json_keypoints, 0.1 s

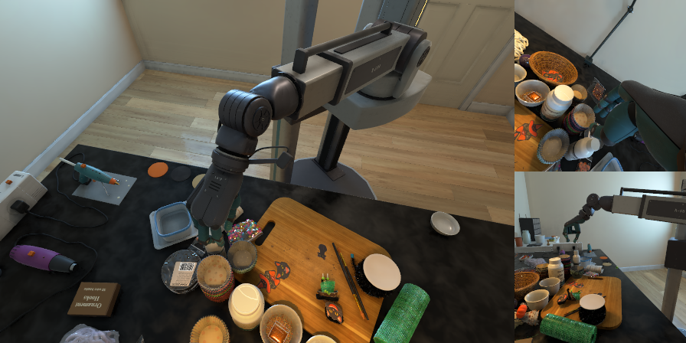R 258 -671 222, 5 -7 -100, 49 -87 8, 20, tips 16 30 122, 23 65 123, 6 65 123, -9 31 78, -18 32 70. Camera 478 -729 671, -54 33 -77, 52 85 0
{"arm": {"points": [252.6, -663.3, 341.9, 248.5, -653.9, 220.7, 268.1, -688.7, 224.0], "thumb": [15.5, 30.3, 122.3], "index": [23.4, 65.4, 122.9], "middle": [6.5, 65.4, 122.9], "ring": [-8.9, 31.5, 78.1], "little": [-18.3, 32.0, 70.3]}}

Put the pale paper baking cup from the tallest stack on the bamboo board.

{"arm": {"points": [253.7, -666.1, 327.5, 249.7, -656.7, 206.2, 269.3, -691.4, 209.5], "index": [23.3, 64.9, 123.0], "middle": [6.0, 65.4, 123.0], "ring": [-9.0, 31.4, 77.1], "little": [-18.0, 32.6, 70.3]}}
